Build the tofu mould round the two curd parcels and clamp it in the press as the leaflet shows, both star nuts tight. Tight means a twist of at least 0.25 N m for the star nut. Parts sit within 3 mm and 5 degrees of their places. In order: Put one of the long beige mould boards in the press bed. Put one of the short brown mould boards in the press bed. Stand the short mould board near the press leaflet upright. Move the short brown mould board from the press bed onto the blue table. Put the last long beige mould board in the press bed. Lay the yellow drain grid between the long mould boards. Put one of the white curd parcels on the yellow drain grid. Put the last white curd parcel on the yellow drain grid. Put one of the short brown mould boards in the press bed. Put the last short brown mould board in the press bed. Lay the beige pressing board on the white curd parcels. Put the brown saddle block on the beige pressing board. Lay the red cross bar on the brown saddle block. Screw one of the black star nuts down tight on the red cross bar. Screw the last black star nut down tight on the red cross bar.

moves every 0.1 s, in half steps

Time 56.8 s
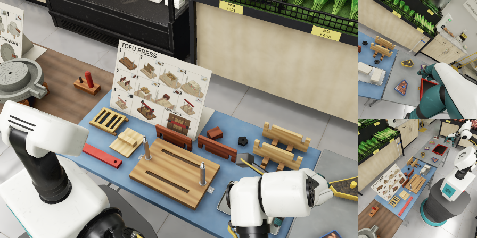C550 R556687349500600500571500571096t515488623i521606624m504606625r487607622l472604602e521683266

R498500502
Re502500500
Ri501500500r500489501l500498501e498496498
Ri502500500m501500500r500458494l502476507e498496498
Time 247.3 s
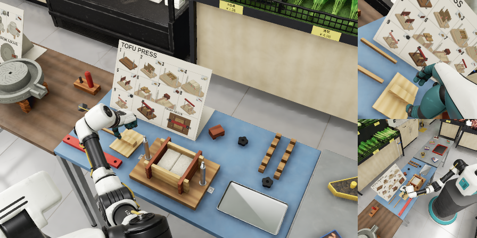C550 R437783479501600500552500586050t515515624i524579626m506580626r490540566l478540559e445752383

R497558514502514500500
R500538504
R502518498
R500506498
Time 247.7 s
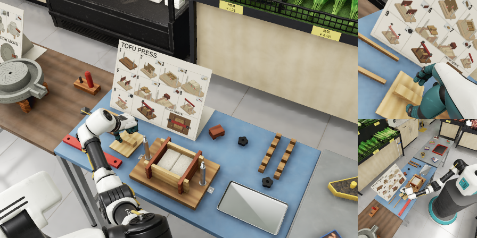C550 R437792481501600500557499582050t515515624i524579626m506580626r490540566l478540559e446751384

hold
hold
R502476494500496500500t500510500i500490500m500490500
R504450490500490500500t500504500i500498500m500498499
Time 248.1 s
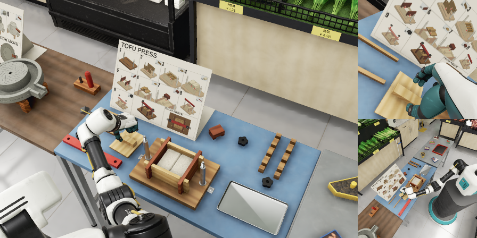C550 R437789481500600501555499583041t515519624i524575626m506575626r490540566l478540559e446751384

R509430478502474498500t500511499i499495500m500495499r500500498l501500499
R514424465504458498500t500504500i500494500m500494500r500500501l500499500
R520426455506446496500i500494500m500496500r500500501
R522438453506440496500t500502500i500495499m500495500r500500501
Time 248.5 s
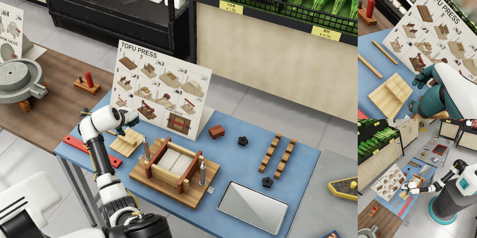C550 R440774474502600504527495596031t515524624i524569626m506570625r490540566l478539559e448758378

R522450451506438498500t500503499i500497499
R522458451506438500500t500511497i499494498m500494498r500500498l501501498
R522466451506438500500t499500500i500500501m500499500r500501500l501500500
R522470451506436500500t500506499i499497500m500497499r500500499l501500499
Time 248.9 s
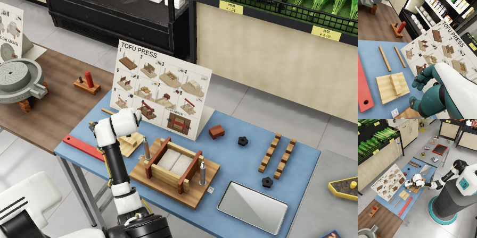C550 R445766464499600509482491598022t515530623i523566625m506566624r490540565l479539559e458765373

R522472453506438502500t500496502i500502501m500501501r500500501l500500501
R522474455504438504500t500497501i500501500l500500501
R520478457504442504500
R518484463504450504500
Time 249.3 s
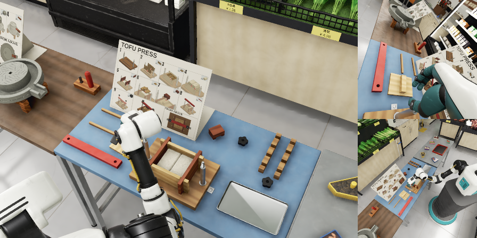C550 R449761455493599512443486581025t515527624i523567625m506567625r490540566l479539559e480768372

R513490471502462504500
R509494478500474502500
R503496488
R498498496498496502500
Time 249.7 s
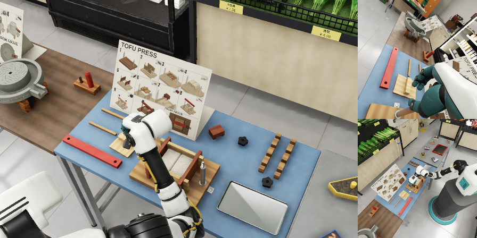C550 R451759452490599512431485571026t515526624i523567625m506567625r490540566l479539560e494766372

hold
hold
hold
B497496493
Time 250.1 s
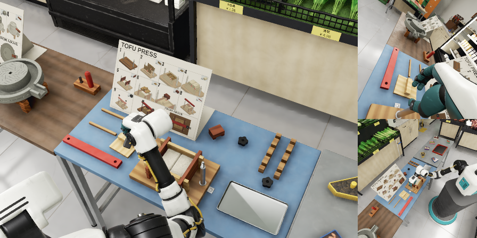C550 R451759452489599511431485571026t515526624i523567625m506567625r490540566l479539560e495765373

B492488480
B486479465
B482473456
B481472454
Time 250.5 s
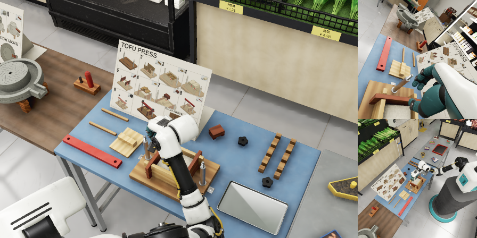C550 R476759447491599512439485578026t515526624i523567625m506567625r490540566l479539560e509765365

B483475459
B488482469
B494491485
hold
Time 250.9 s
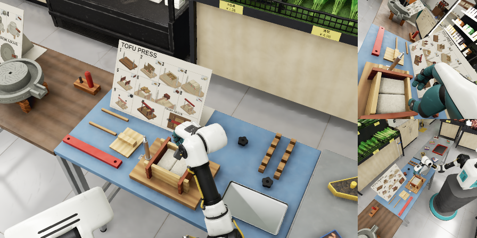C550 R494759441491599513445484582026t515526624i523567625m506567625r490540566l479539560e523765356

hold
hold
hold
hold
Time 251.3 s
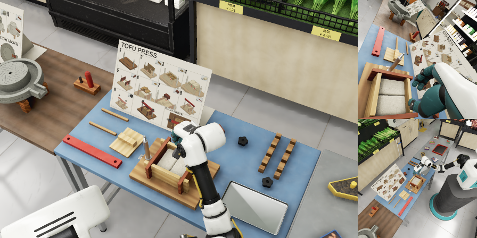C550 R493759442491599513445485582026t515526624i523567625m506567625r490540566l479539560e523765356

hold
hold
R500506492500492500500
R503516484502482502500
R509530470504466502500
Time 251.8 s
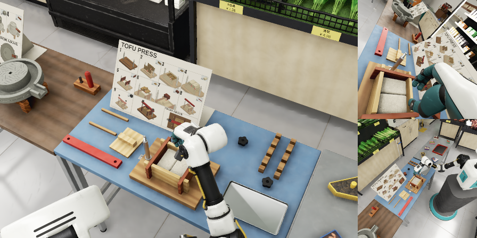C550 R493761440490599512440484578026t515526624i523567625m506567625r490540566l479539560e527765354

R512542461504454504500
R512550459504450506500
R510554462504454506500
R505550474504470504500
